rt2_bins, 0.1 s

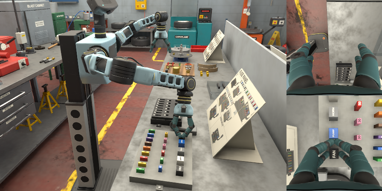R 488 -395 916, -5 -42 -91, -99 10 1, 0, tips 19 -6 132, 19 7 132, -19 19 131, -19 -20 131. L 381 309 1128, 0 0 -100, 99 -11 0, 112, tips 19 66 131, 19 -66 131, -19 -66 131, -19 66 131. Base. Camera 396 -1248 1473, -8 91 -40, 100 8 -1

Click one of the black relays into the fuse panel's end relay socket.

0 128 128 128 128 128 128 255 128 130 127 128 126 127 128 128 128 128 132 127 128 128 128 128 128 128 0 128 128 128 128 128 128 128 128 128 128 128 128 128 128 128
